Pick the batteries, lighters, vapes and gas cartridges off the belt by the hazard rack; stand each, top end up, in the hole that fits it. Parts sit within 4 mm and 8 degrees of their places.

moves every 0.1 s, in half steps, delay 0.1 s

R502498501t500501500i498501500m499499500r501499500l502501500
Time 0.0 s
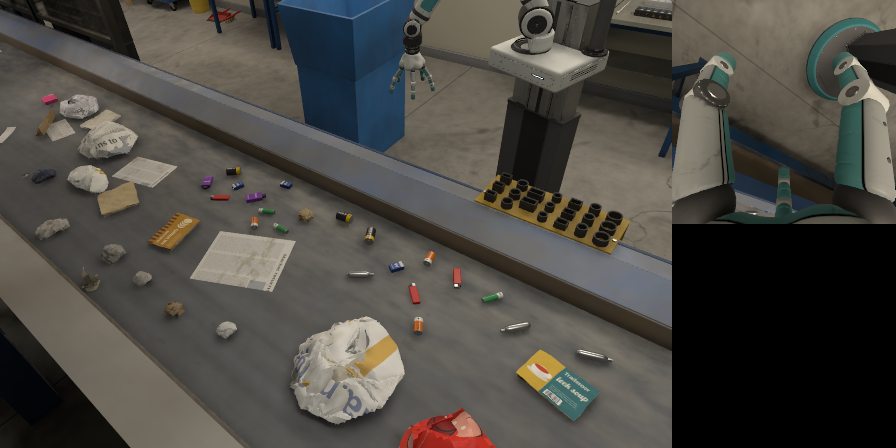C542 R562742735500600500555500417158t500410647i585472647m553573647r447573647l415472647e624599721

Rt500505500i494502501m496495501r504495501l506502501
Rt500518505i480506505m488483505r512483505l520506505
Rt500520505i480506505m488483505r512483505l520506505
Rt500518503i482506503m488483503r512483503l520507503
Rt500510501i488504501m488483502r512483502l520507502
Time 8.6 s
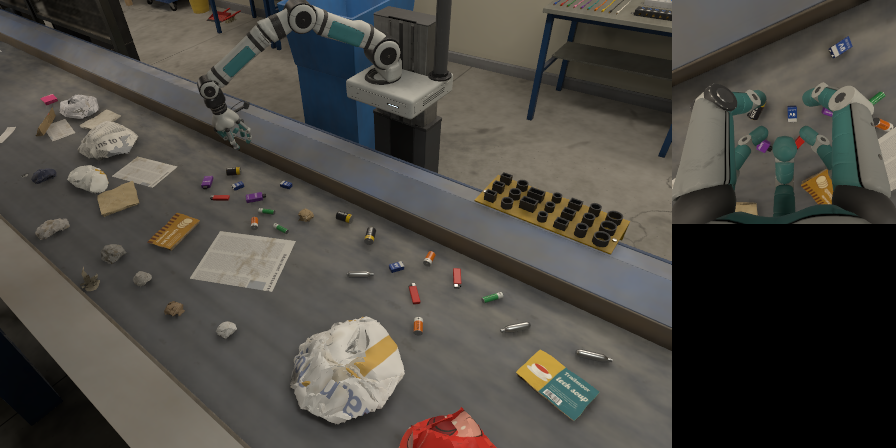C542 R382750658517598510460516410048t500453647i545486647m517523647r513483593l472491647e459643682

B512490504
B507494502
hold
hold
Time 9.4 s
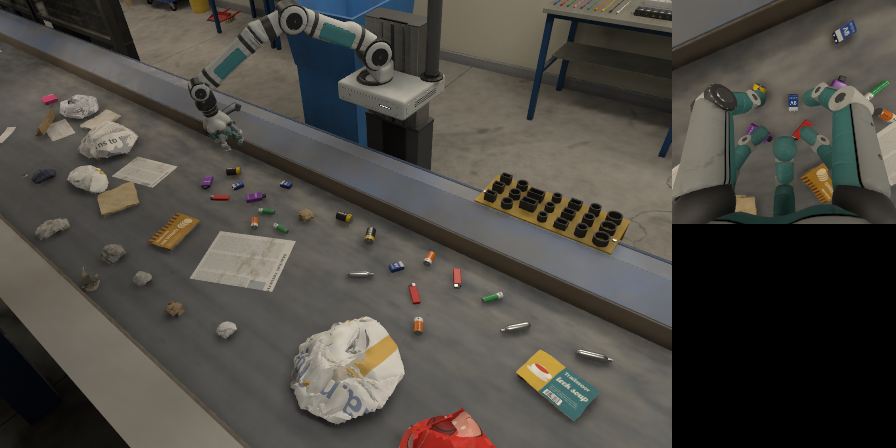C542 R376749655517598510461516409048t500453647i545486647m517523647r513483593l472491647e452643680

hold
R502500501
R502518496501500498500
R500540489502500496500
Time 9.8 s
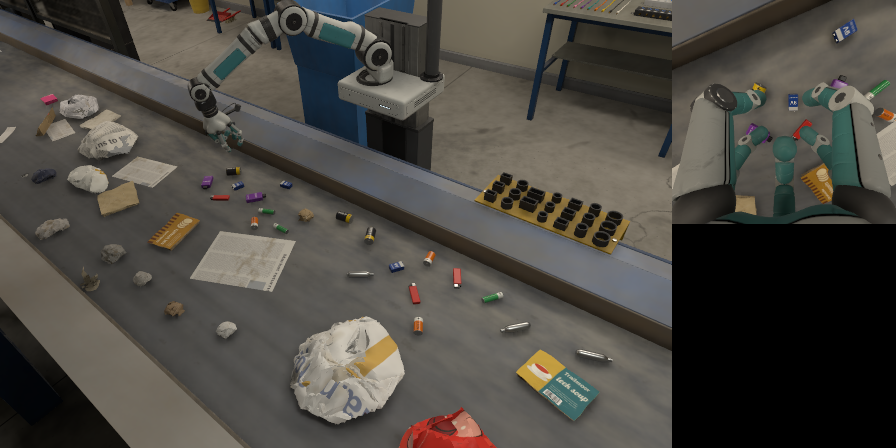C542 R376750655517598510462516409048t500453647i545486647m517523647r513483593l472491647e452643680

R499560484502498495500
R498568481505498494500
R499572482505498494500
R498574481502498495500
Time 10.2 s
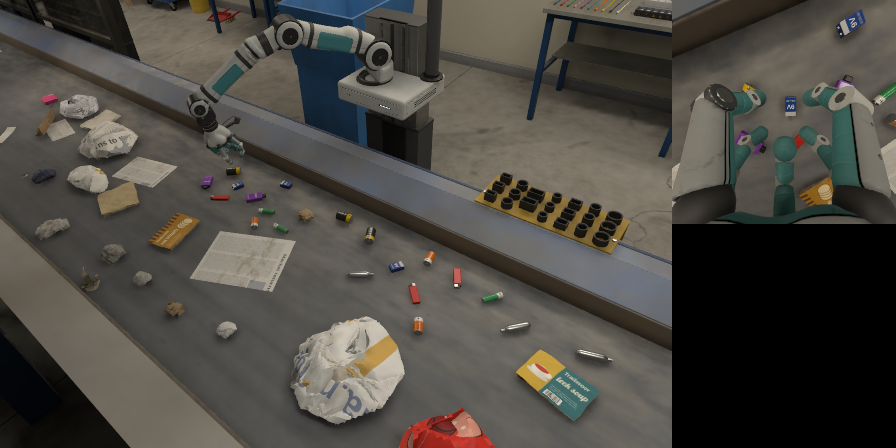C542 R375764651521597513463520409048t500453647i545486647m517523647r513483593l472491647e447654677

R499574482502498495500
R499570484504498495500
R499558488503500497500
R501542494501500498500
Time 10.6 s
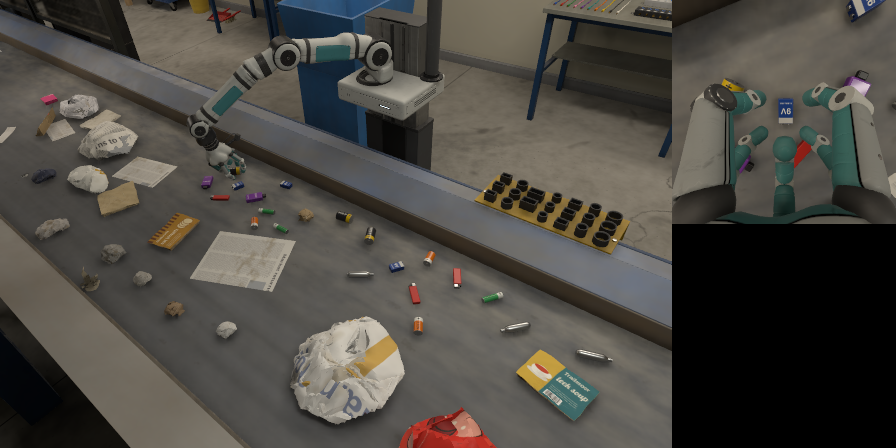C542 R374779648525595516466525409048t500453647i545486647m517523647r513483593l472491647e443671673

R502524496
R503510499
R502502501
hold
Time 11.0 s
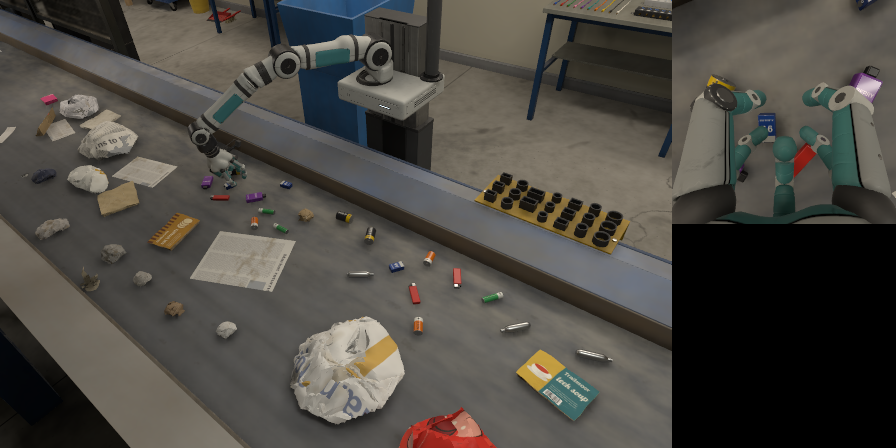C542 R374784647526595516466525409048t500453647i545486647m517523647r513483593l472491647e442678672

hold
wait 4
R502476501
R502456501
R502454501
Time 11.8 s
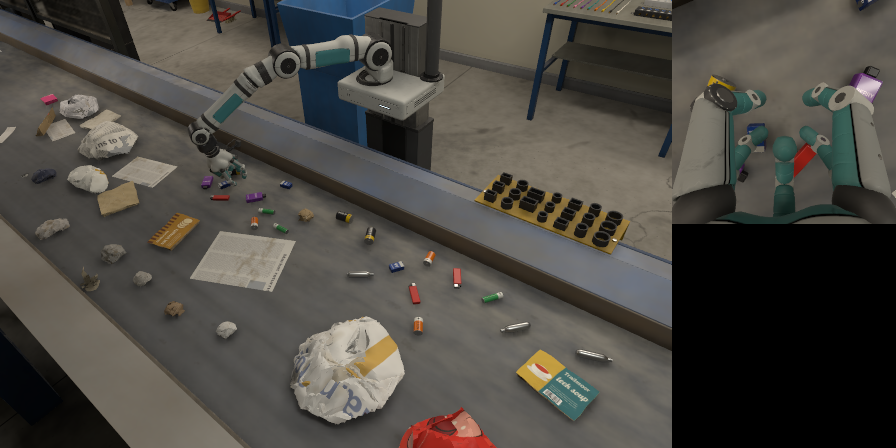C542 R374783647526595516466525409048t500453647i545486647m517523647r513483593l472491647e442676672

R504466500501500498500
R503482499
R500492500
hold
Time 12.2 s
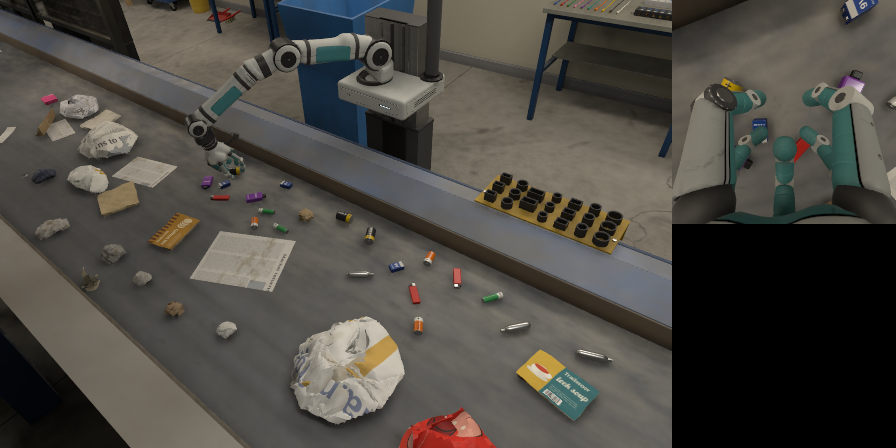C542 R374776647526595517466525409048t500453647i545486647m517523647r513483593l472491647e443672672

hold
R504498502
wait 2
R502482501
R501468503
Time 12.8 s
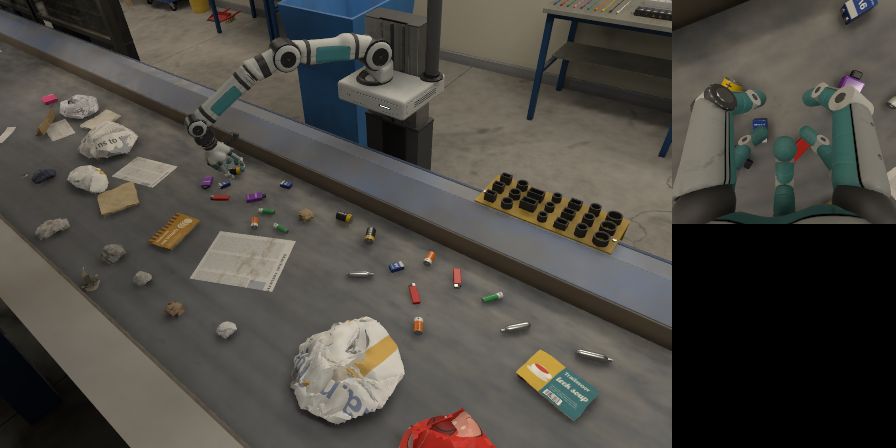C542 R374776647527595517466525410048t500453647i545486647m517523647r513483593l472491647e443672672

R497466503499500502500
R488478503498500504500
R473494505496500505500
R460508510494500508500
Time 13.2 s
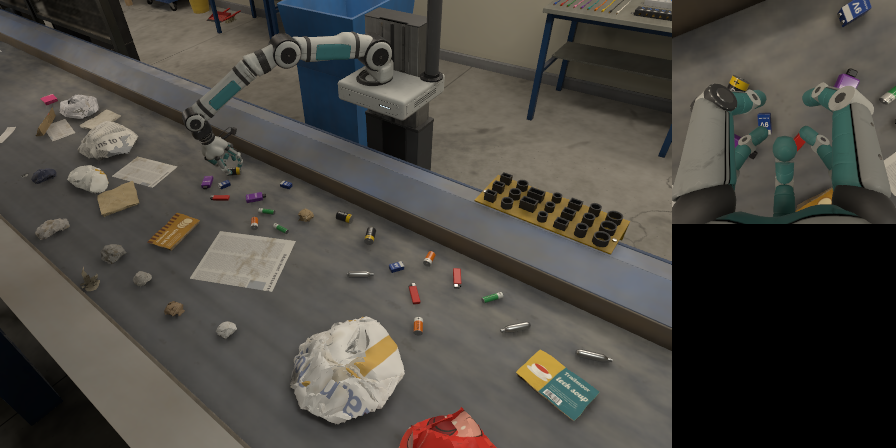C542 R372770647525596516465524409048t500453647i545486647m517523647r513483593l472491647e443669673

R450520513493498510500
R448524514492494512500
R460520510493494510500
R474510508
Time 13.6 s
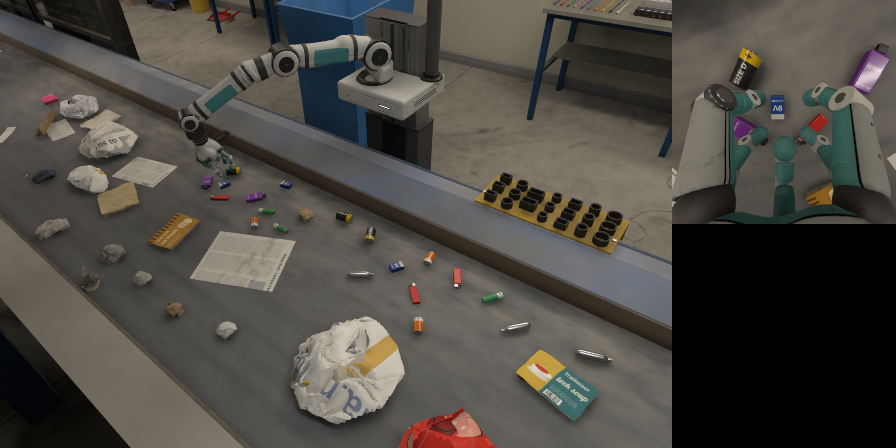C542 R361775649518598511466517407048t500453647i545486647m517523647r513483593l472491647e440677675

R489504504498500504500
hold
hold
hold
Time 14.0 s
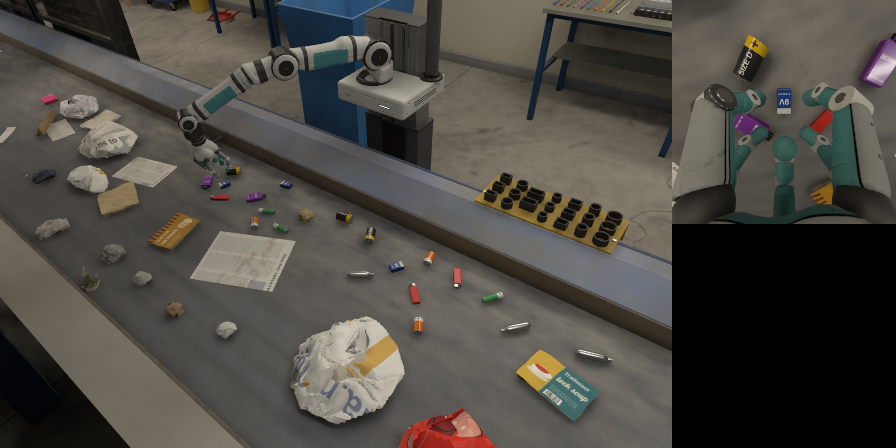C542 R358776650516598510466515407048t500453647i545486647m517523647r513483593l472491647e439681676

hold
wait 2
R505516502
R509536504
R509554504502498501500
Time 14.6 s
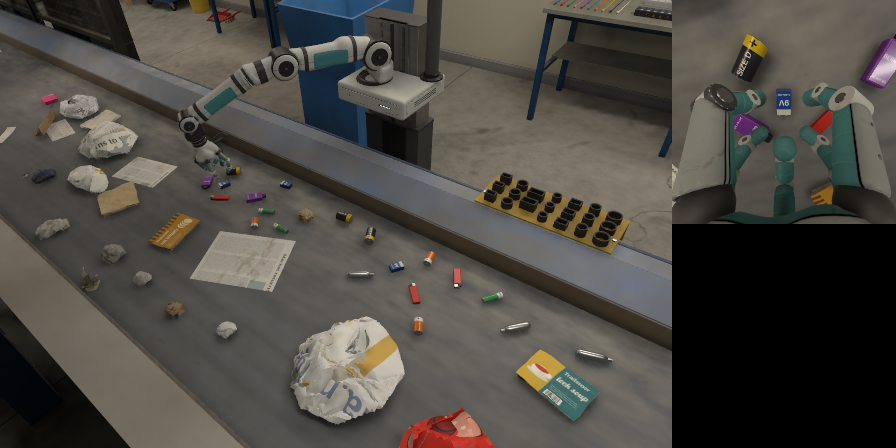C542 R359779650516598510466515407048t500453647i545486647m517523647r513483593l472491647e439682676

R507558503
R507552503500500500500
R504536502
R502520501
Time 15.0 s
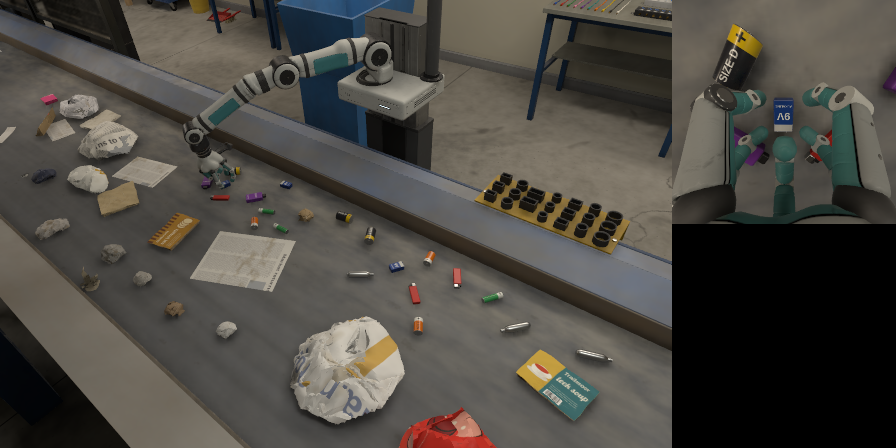C542 R360790651516598511467516407048t500453647i545486647m517523647r513483593l472491647e439689676

R504510502
R504504502
hold
hold
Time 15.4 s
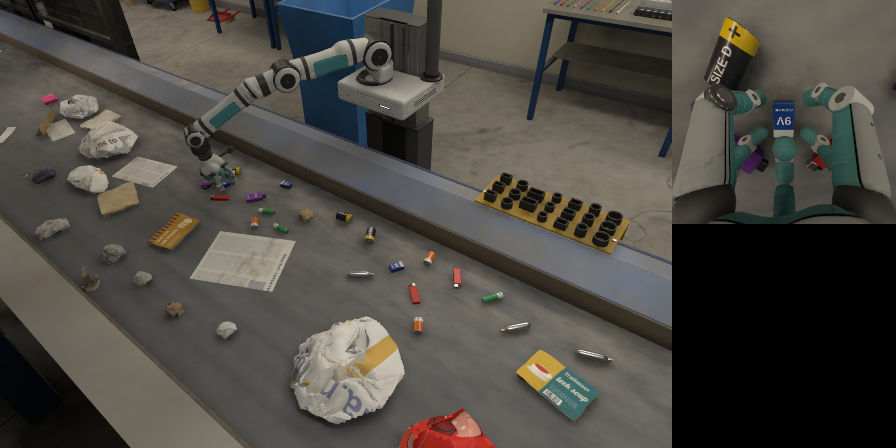C542 R360793651516598511467516407048t500453647i545486647m517523647r513483593l472491647e439693676

R502496501
hold
Rm499499500l502501500
hold
Rm499499500
Rm499499500l502500500
Rm499499500l502500500
Rm499499500
Rm499498500l502501500
hold
Rl502501500
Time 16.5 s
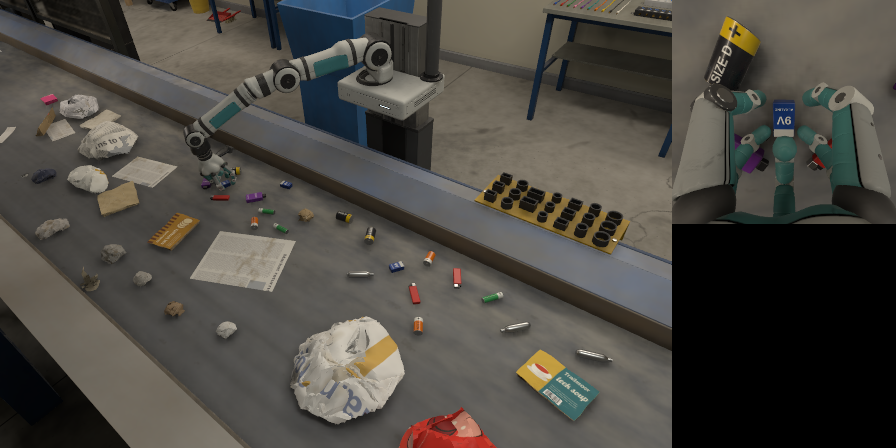C542 R360793651516598511467516407046t500453647i545486647m515521647r513483593l476492647e439693676

Rm499499500
Rm499499500l502501500
Rm499499500
Rm499499500l502501500
Rm499499500
Rm499499500l502500500
Rm499499500
Rm499498500
Rl502501500
hold
Rm499499500
hold
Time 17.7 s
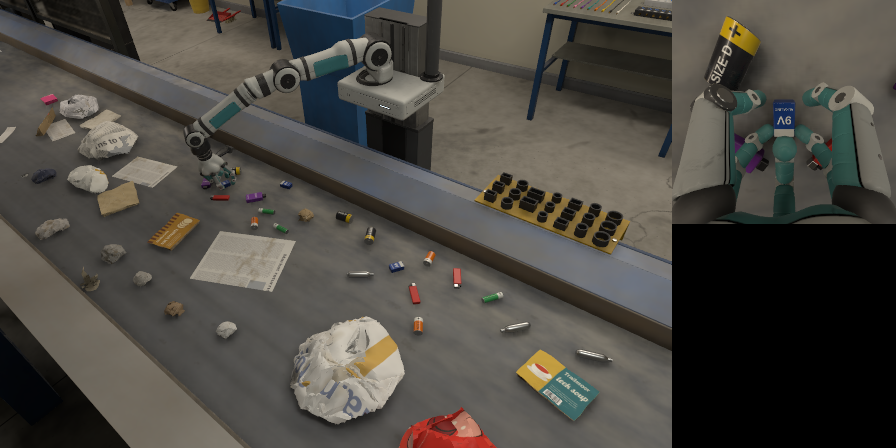C542 R360793651516598511467516407043t500454647i545486647m513517648r513483593l480493648e439693676

hold
Rm498499500
hold
R504502502
R504504502m499499500l502501500
R505494502
R509482504501500498500
R514472508
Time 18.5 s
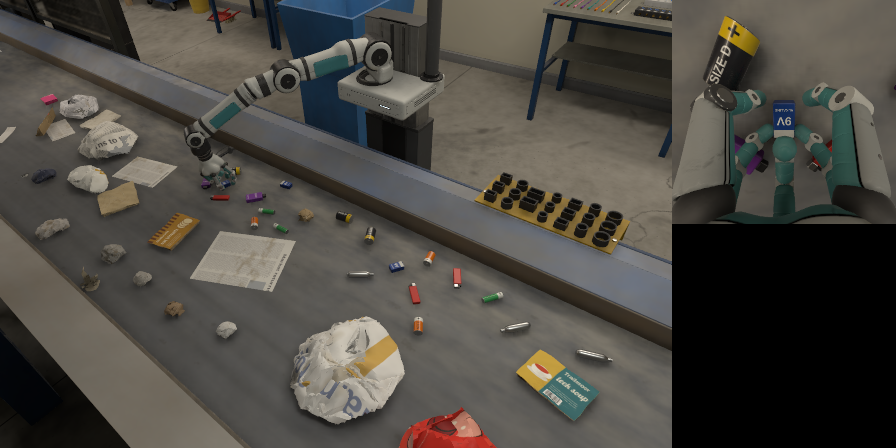C542 R360793651516598511467516407043t500453647i545486647m512517648r513483593l480493648e439693676

R520470514502500496500
R522472514503500497500
R524480515503500497500m499498499
R523486513
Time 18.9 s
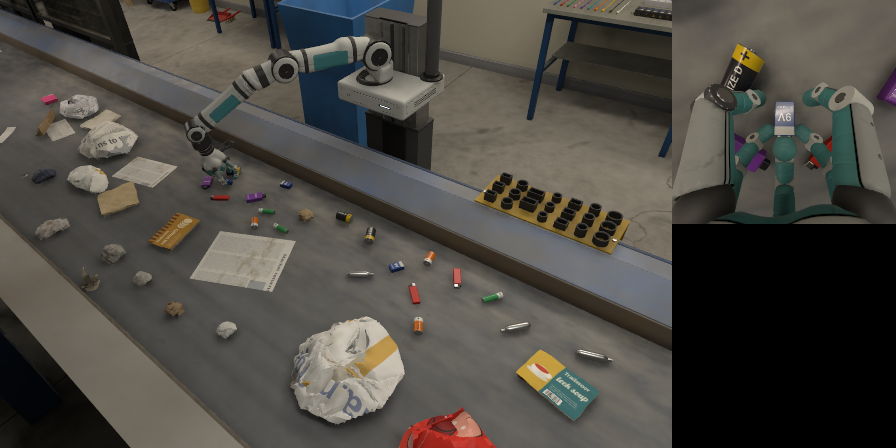C542 R363788653518598512467518407043t500453647i545486647m513518648r513483593l481494648e439683676

R520488514501500498500
R512470508
R505448502501500498500
R502428501
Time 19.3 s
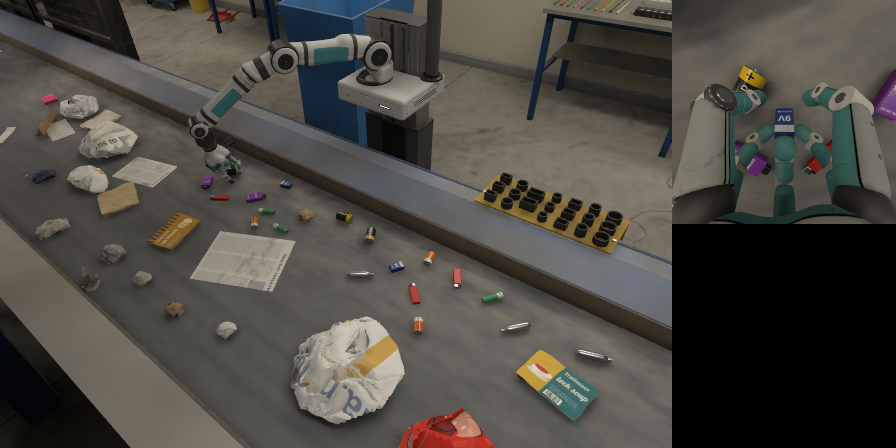C542 R367785656519597513468519407043t500453647i545486647m513517648r513483593l481494649e440674677

R502418501
R502426501
R504444502
R504468502
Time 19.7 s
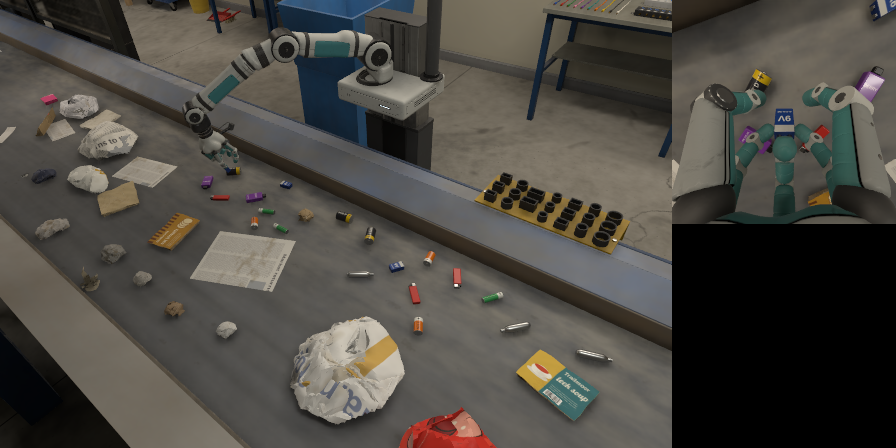C542 R367768656519597513468519407043t500453647i545486647m513517648r513483593l481494649e442664678

hold
R503498499
hold
R505498498500498500500
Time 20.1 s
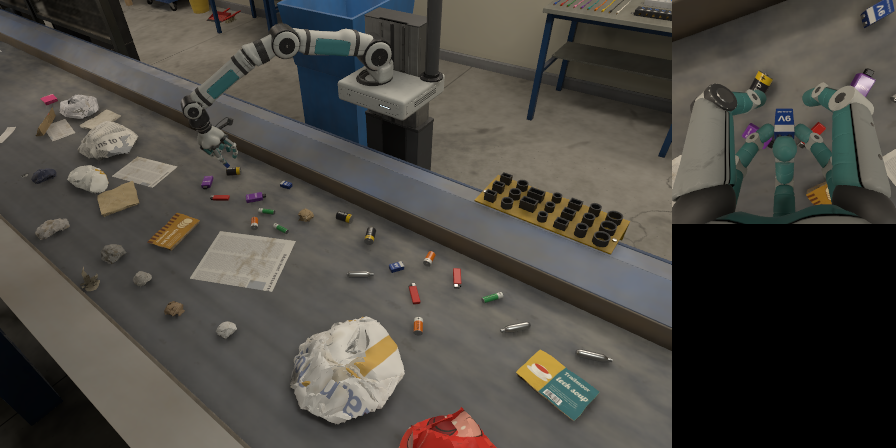C542 R367765656520597513468519407043t500453647i545486647m513517648r513483593l481494649e443662678

R519494491499492502500
R540490481499484502500
R567486464499472502500
R588484452497462503500
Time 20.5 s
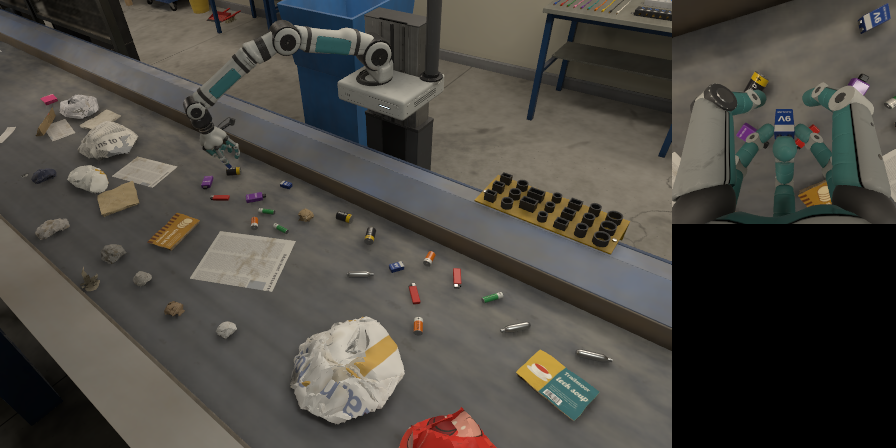C542 R371764653518597514473519405043t500453647i545486647m513517648r513483593l481494649e445657677

R607480443497454503500
R619478440497450503500
R622478439497448503500
R623478442495448502500
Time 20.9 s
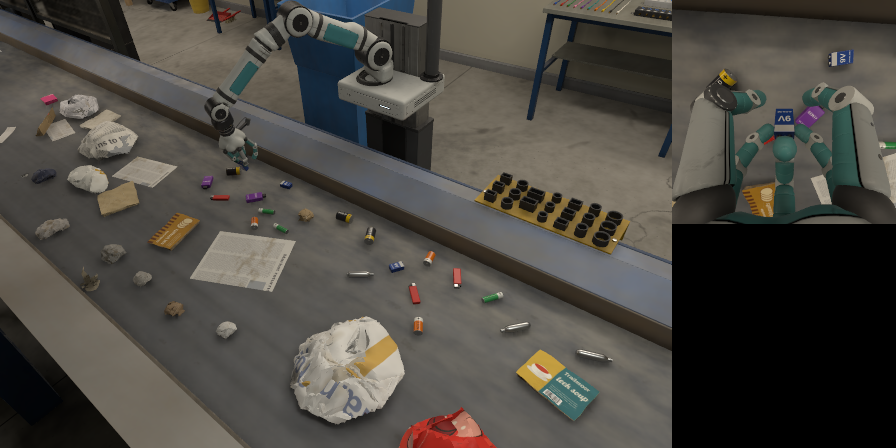C542 R392761641511598517505516401043t500453647i545486647m513517648r513483593l481494649e458639671

R624478444496448500500
R623478446496448500500
R623480446494450499500
R624480449495450498500
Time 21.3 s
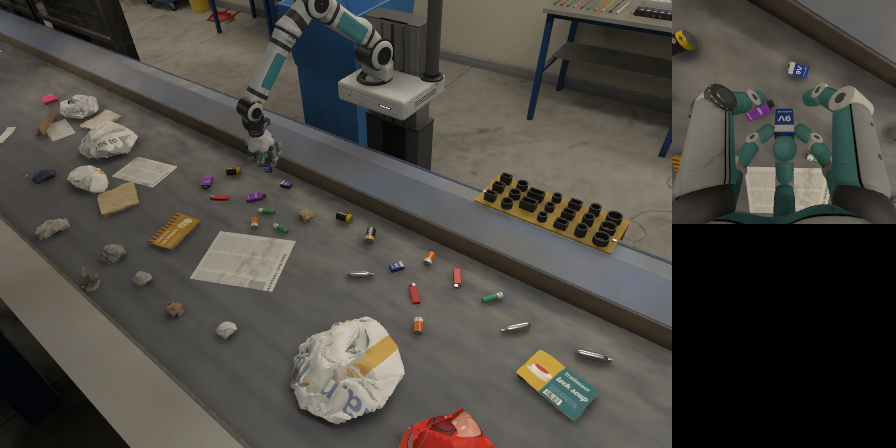C542 R419756629502599516543514411043t500453647i545486647m513517648r513483593l481494649e475625667

R625480451495450498500
R626480454495450498500
R625480456495450498500
R625480456495450498500
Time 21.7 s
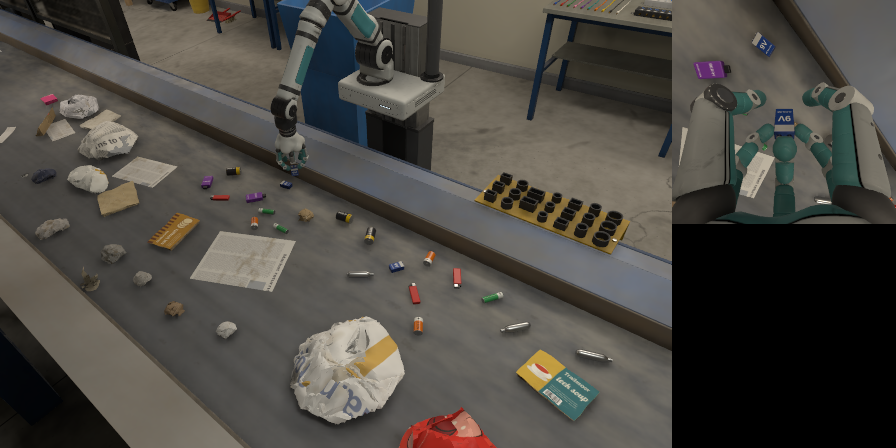C542 R446752617497599512573511433043t500453647i545486647m513517648r513483593l481494649e491617666

R626480459495448496500
R626480460495448496500
R627478461495450496500
R628478464496450494500
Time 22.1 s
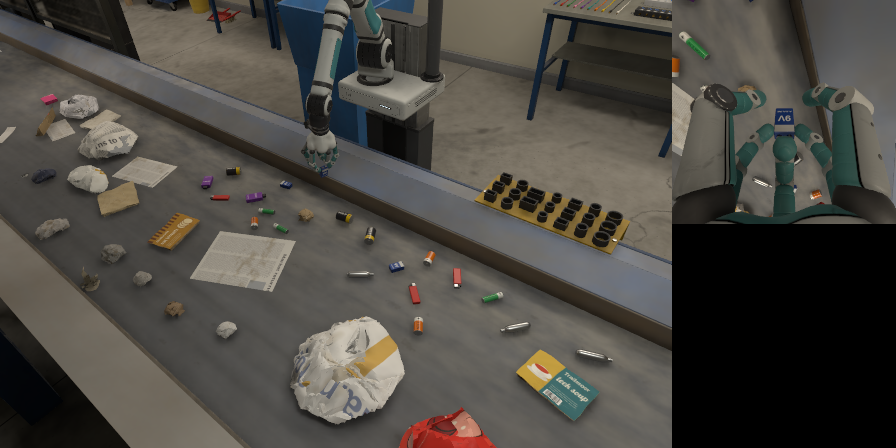C542 R470749608494600508592508461043t500453647i545486647m513517648r513483593l481494649e505612667

R628480464494450493500
R628480466494450493500
R629478467496450494500
R629478468499450493500
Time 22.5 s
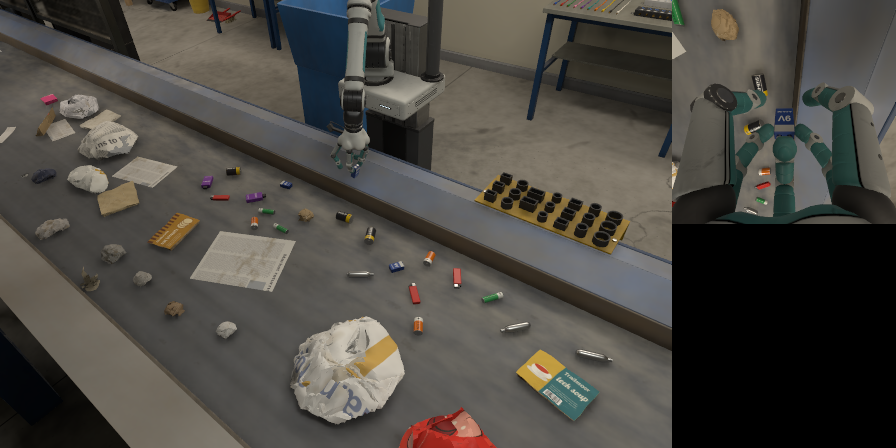C542 R498745600495600503600505498043t500453647i545486647m513517648r513483593l481494649e516609668

R630480471498450490500
R629480473498448490500
R631478474499448488500
R631480474499448487500
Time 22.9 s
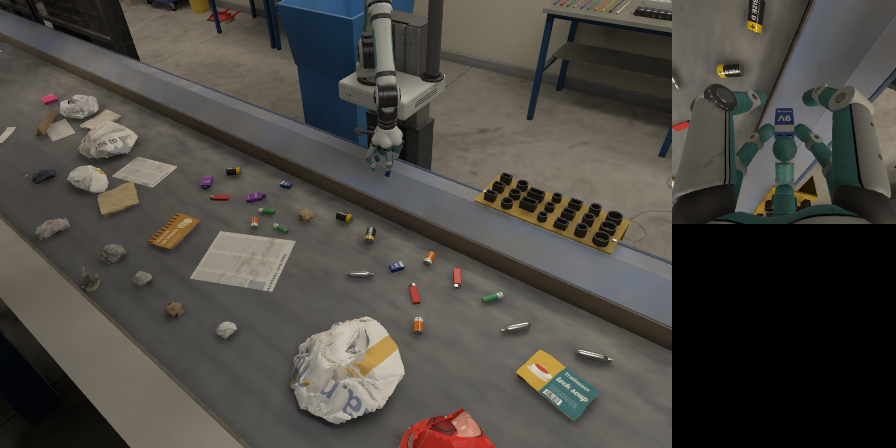C542 R530740592499600500591501541043t500453647i545486647m513517648r513483593l481494649e525609668

R630480475500448485500
R632478476500448485500
R633478479503448484500
R633478479505448485500
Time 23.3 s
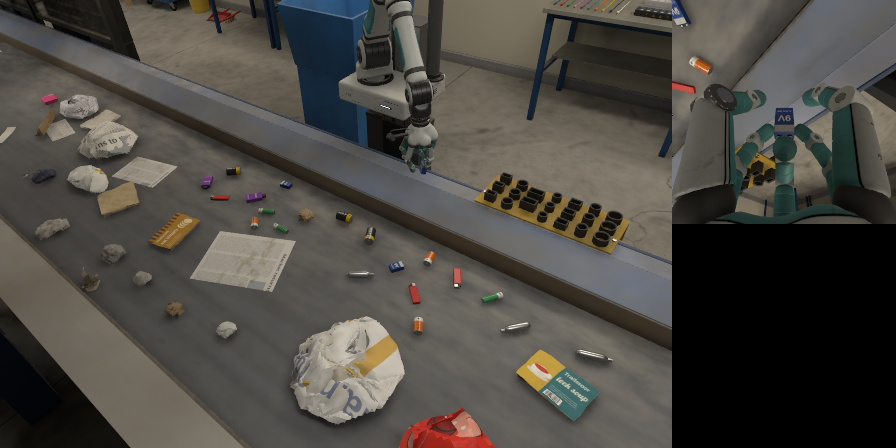C542 R555737588507600501572494569043t500453647i545486647m513517648r513483593l481494649e533612664

R632478481505446485500
R629478482507446485500
R617480485506452487500
R597484489507462490500
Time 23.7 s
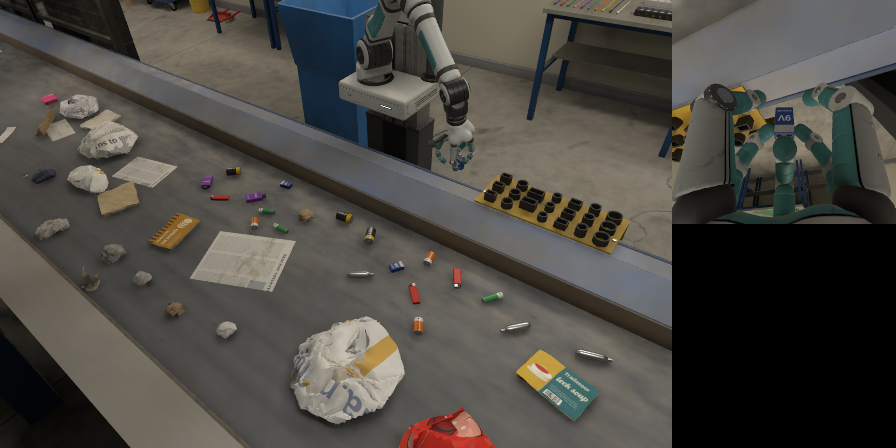C542 R585733583515598509538486591043t500453647i545486647m513517648r513483593l481494649e544618657

R570488492505472494500
R546492495502480495500
R522494499
hold
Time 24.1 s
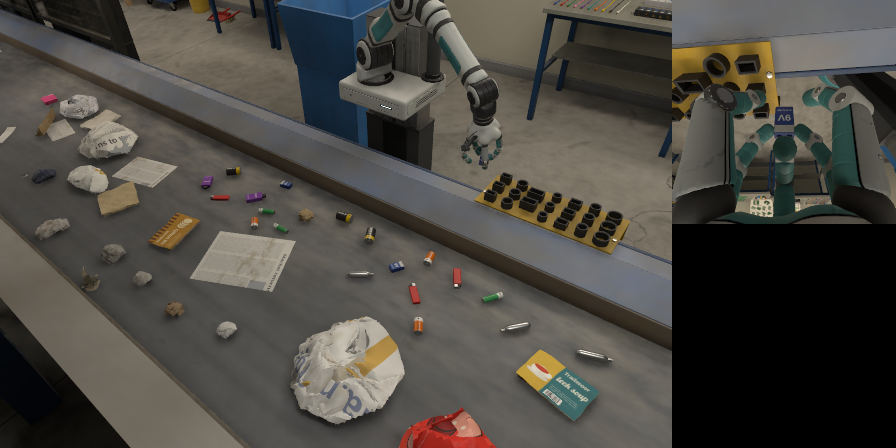C542 R605730581516597518510480598043t500453647i545486647m513517648r513483593l481493649e551625652

hold
R499498502
hold
R499498502
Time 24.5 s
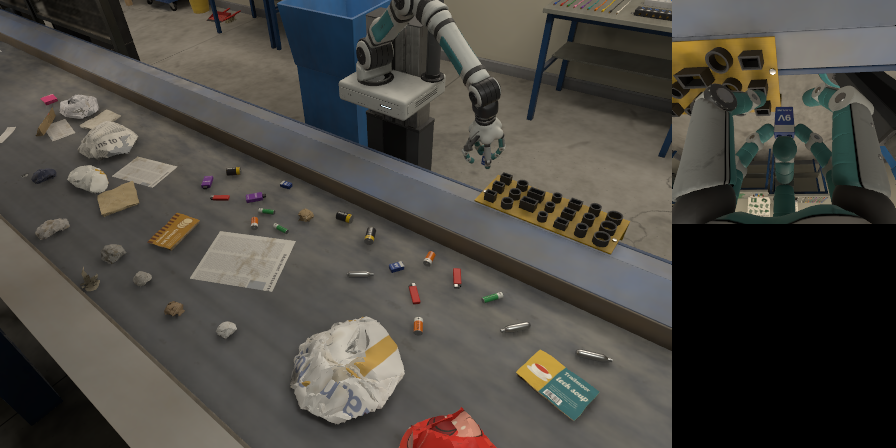C542 R606730581517597518509480598043t500453647i545486647m513517648r513483593l481493649e551625652

R497498503
R495498502
hold
hold
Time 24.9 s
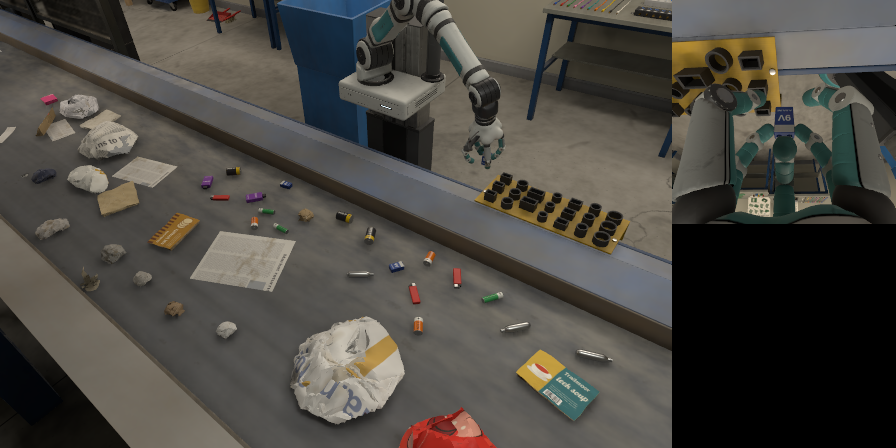C542 R605730581517597518509480598043t500453647i545486647m513517648r513483593l481493649e551625652

hold
B501502500
B501507500
R499498502 B500516501
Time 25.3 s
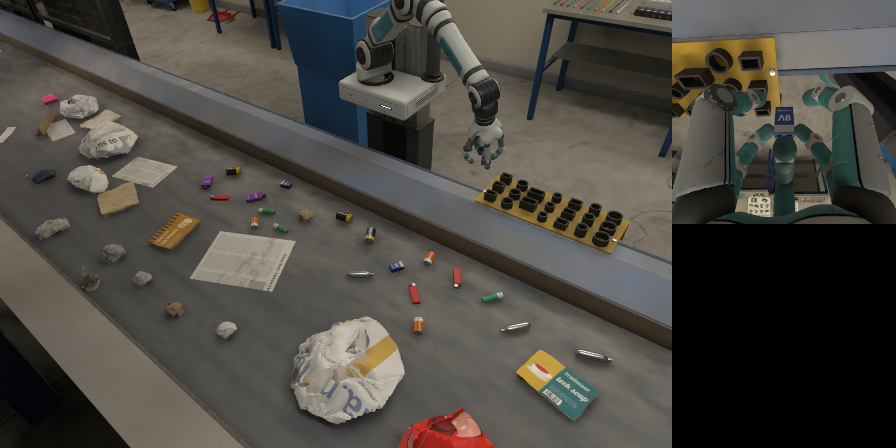C542 R605730581517597518509480598043t500453647i545486647m513517648r513483593l481493649e551625651

B500525501
B500532501
B500538502
R497496503500498500500 B501544502
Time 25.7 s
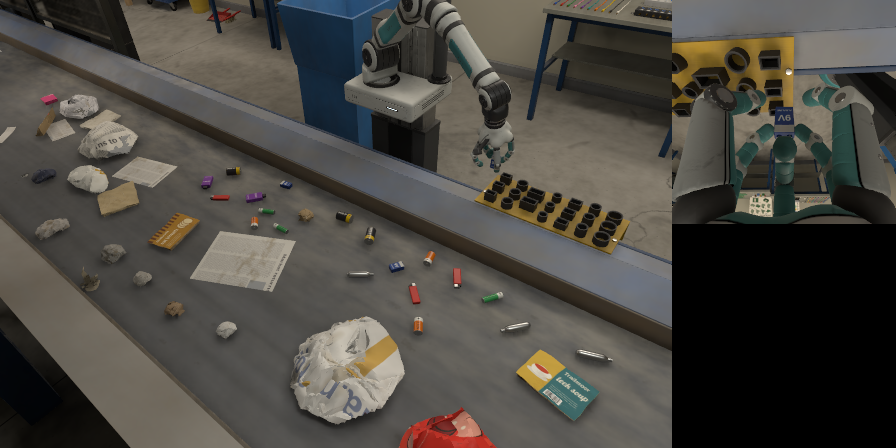C542 R613730574517597518509480598043t500453647i545486647m513517648r513483593l481494649e559626645

B501549502
B501551502
B500553503
B500553503
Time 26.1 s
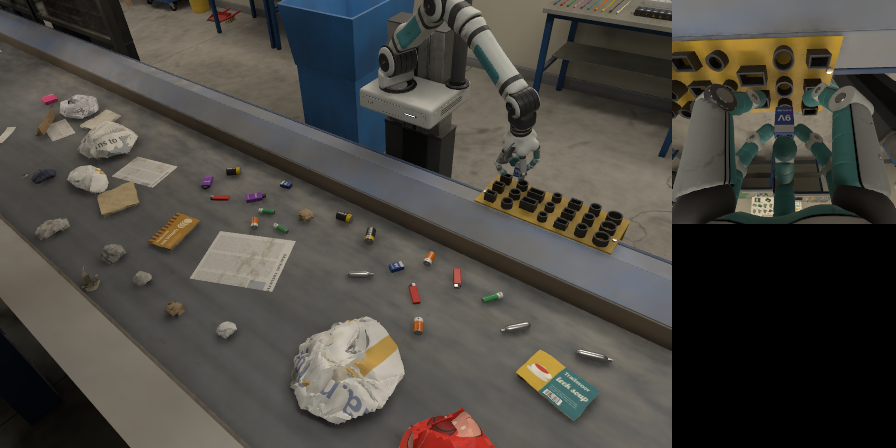C542 R629730561516597519508480598043t500453647i545486647m513517648r513483593l481494649e574625631

B501552502
B501549502
B500545502
B500539502
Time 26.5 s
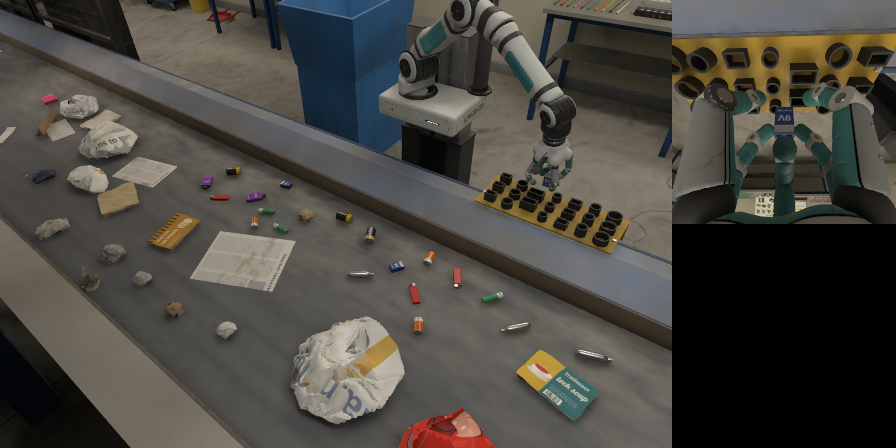C542 R647730547516597519507480598043t500453647i545486647m513517648r513483593l481493649e592625617

B501533501
B501526501
B500518501
B500510501
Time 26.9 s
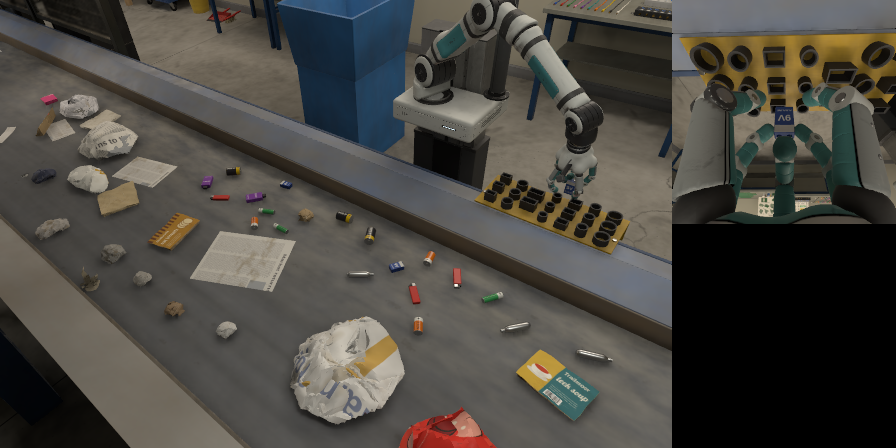C542 R659730537516597519506480598043t500453647i545486647m513517648r513483593l481493649e603625607

hold
hold
hold
hold
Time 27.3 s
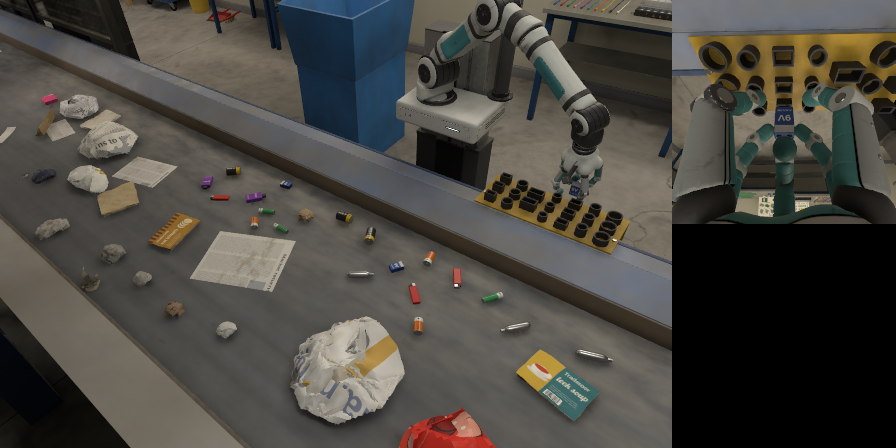C542 R660729536516597519506480598043t500453647i545486647m513517648r513483593l481494649e605625606

hold
R499498502t500515500i491502501
hold
Rt500512500i491503500
